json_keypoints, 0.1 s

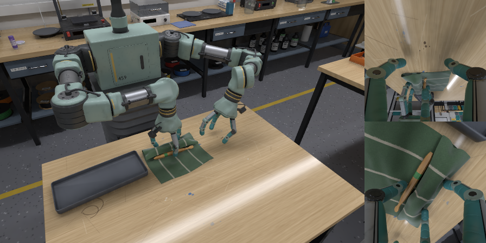R 418 26 17, 1 0 -100, -100 2 -1, 84, tips 0 -50 147, 43 25 147, -44 25 147. L 462 194 44, -1 -42 -91, 88 43 -21, 89, tips 0 53 147, 45 -26 147, -46 -26 147. Base. Camera 1013 -231 628, -70 37 -61, 47 88 0
{"right": {"points": [416.7, 25.6, 137.1, 470.1, 25.0, 17.7, 366.1, 27.2, 16.5], "thumb": [0.0, -49.9, 146.6], "index": [43.4, 25.1, 146.9], "middle": [-43.5, 24.6, 146.7]}, "left": {"points": [462.7, 245.3, 152.2, 509.8, 218.0, 32.1, 413.9, 170.8, 55.0], "thumb": [0.0, 52.5, 146.9], "index": [45.4, -26.3, 146.8], "middle": [-46.0, -26.3, 146.5]}, "base": [0.0, 0.0, 0.000]}

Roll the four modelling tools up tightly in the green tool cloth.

{"right": {"points": [415.0, 26.3, 136.8, 468.2, 25.6, 17.4, 364.5, 27.8, 16.2], "index": [43.3, 25.2, 146.9], "middle": [-42.9, 24.9, 146.8]}, "left": {"points": [462.6, 245.2, 152.3, 509.8, 217.9, 32.2, 413.8, 170.6, 55.1], "thumb": [0.0, 52.7, 146.9], "index": [45.4, -26.4, 146.6], "middle": [-46.3, -26.4, 146.5]}, "base": [0.0, 0.1, 0.000]}
